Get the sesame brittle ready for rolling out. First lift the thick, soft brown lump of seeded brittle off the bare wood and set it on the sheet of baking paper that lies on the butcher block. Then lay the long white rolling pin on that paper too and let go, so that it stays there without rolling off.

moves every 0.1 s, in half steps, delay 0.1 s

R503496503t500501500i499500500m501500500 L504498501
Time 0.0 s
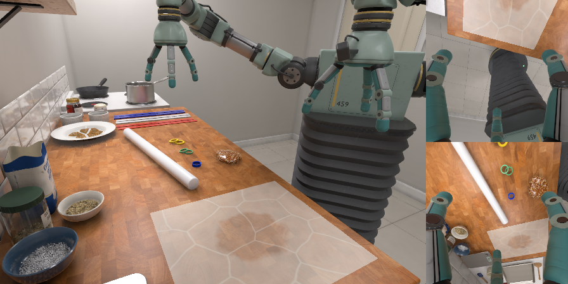C522 R470523428500600500594500465142t500418647i571541647m429541647e492482493 L570530369500600500406500535142t500582647i571459647m429459647e638487361

R513504504500496500500t500509500i492496500m508496500 L511498499
R524516506500488500500t500512500i490494500m510494500 L524498495
R547538510500476500500t500511500i491494500m509494500 L547498486
R572560516500466500500t500508499i491495499m509495499 L574498475
R590576519500460500500t500506500i497498500m503498500 L590496468
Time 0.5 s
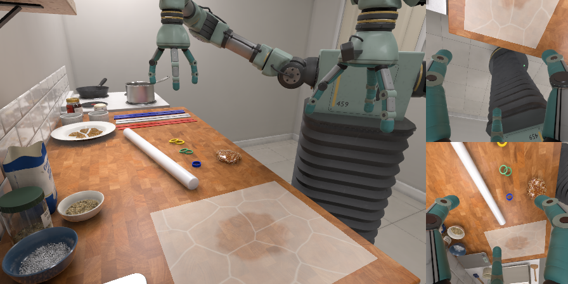C522 R473526429500600500596500470125t500430647i561535647m439535647e491484495 L572530368500600500406500535142t500582647i571459647m429459647e641487360

R600584520500456500500t500505500i497498500m503498500 L595496467
R603586520500454500500t500499501i493496501m507496501 L581498473
R600588520500454500500t500512502i476486500m524486500 L560498481
R599592522500454500500t500501500i499500500m501500500 L536498490
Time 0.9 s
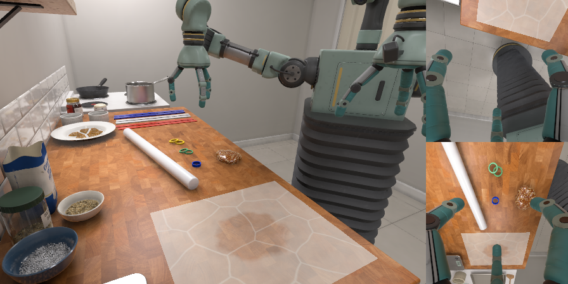C522 R488539432500600500600500494112t500436647i555532647m445532647e488497500 L587530362500600500406500534142t500582647i571459647m429459647e655487355

R595594521500456500500t500515499i487493499m513493499
R590598519499456499500t500495499i512507499m488507499
R583602518500456497500t500495499
R570600515500454497500
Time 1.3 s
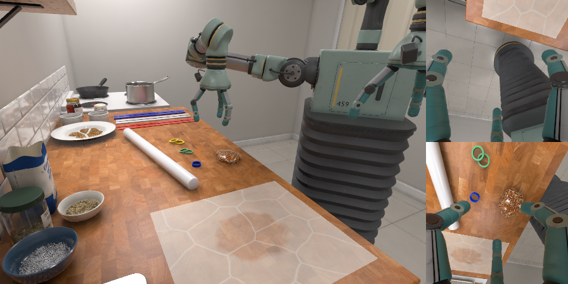C522 R503555435499600500598501520088t500445647i543525647m457525647e486510501 L591530361500600500406500535142t500582647i571459647m429459647e659487354

R553592513501454499500
R534574510500458500500
R522556506500466500500
R512534505499476499500
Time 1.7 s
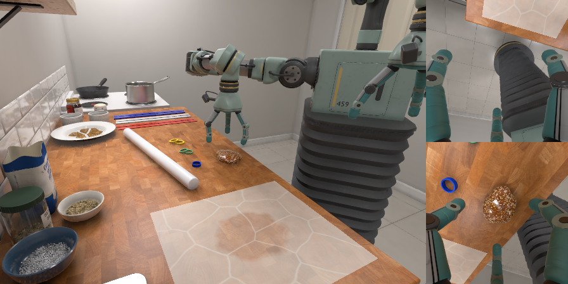C522 R513571436500600501590500544110t500437647i554531647m446531647e485517500 L591530361500600500406500534142t500582647i571459647m429459647e659487354

L503498503
hold
hold
hold
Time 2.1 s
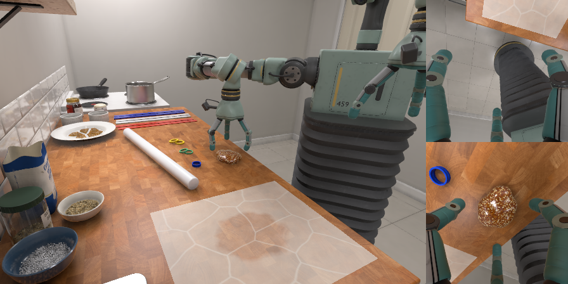C522 R514576437501600500585500553110t500437647i555532647m445532647e485521501 L591530361500600500406500534142t500582647i571459647m429459647e659487354

hold
hold
R502496504 L504496501
R502494504 L506496503
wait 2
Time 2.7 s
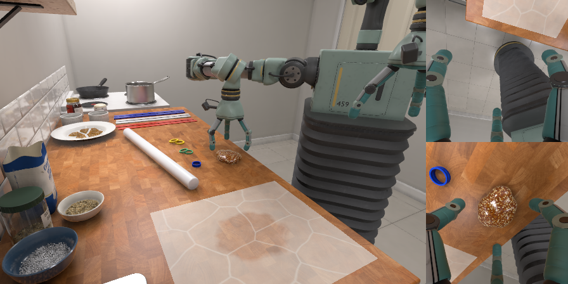C522 R514576437501600500585500553110t500437647i555532647m445532647e485521501 L591530361500600500406500534142t500582647i571459647m429459647e659487354

hold
hold
R502508504
R503518506
R504534504500500503500e501494501
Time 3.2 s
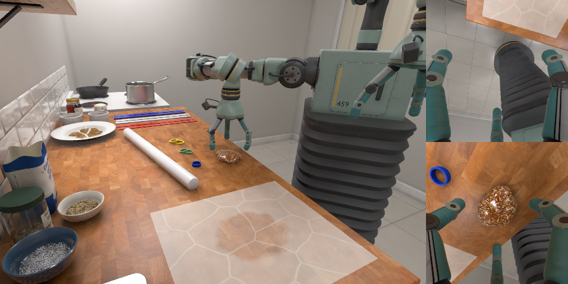C522 R514576437500600500585500553110t500437647i555532647m445532647e485521501 L591530361500600500406500534142t500582647i571459647m429459647e659487354

R503542503e500482500
R503542503e498472496 Le497502500
R503536503e498482496
R503526503e498486496
